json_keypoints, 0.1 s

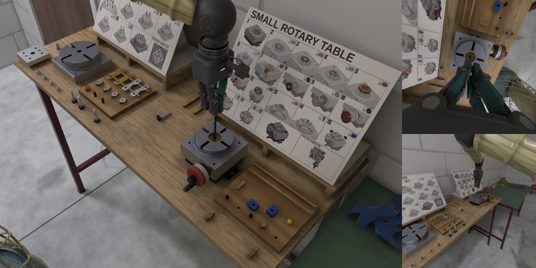R 714 -526 1062, 0 0 -100, -99 11 0, 5. Base. Camera 181 -946 1650, 53 45 -71, 65 -76 0
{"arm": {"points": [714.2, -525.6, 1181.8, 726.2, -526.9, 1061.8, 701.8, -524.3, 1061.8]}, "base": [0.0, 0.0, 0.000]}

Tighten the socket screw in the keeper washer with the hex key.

{"arm": {"points": [716.6, -525.5, 1180.4, 726.1, -527.9, 1060.4, 706.7, -522.9, 1060.4]}}
